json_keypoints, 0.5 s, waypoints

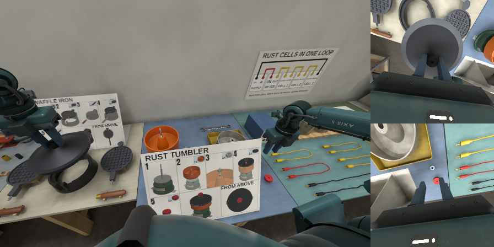R 355 -478 149, 0 0 -100, -10 -99 0, 34. L 497 306 289, 1 0 -100, -1 -100 0, 27. Base. Head -16 41. Camera 110 -23 616, 73 -21 -66, -27 -96 0
{"right": {"points": [355.5, -477.9, 268.9, 358.2, -451.1, 148.9, 352.6, -504.7, 148.9]}, "left": {"points": [495.7, 306.3, 409.2, 496.6, 282.3, 289.3, 496.9, 329.4, 289.1]}, "base": [0.0, 0.0, 0.000], "head": [-0.278, 0.715]}

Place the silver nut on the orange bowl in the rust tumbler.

{"right": {"points": [356.7, -478.8, 132.0, 360.8, -452.2, 12.0, 354.0, -505.6, 12.0]}, "left": {"points": [495.7, 306.3, 409.5, 496.7, 295.1, 289.5, 496.9, 316.5, 289.4]}, "base": [-0.1, 0.1, 0.000], "head": [-0.278, 0.713]}
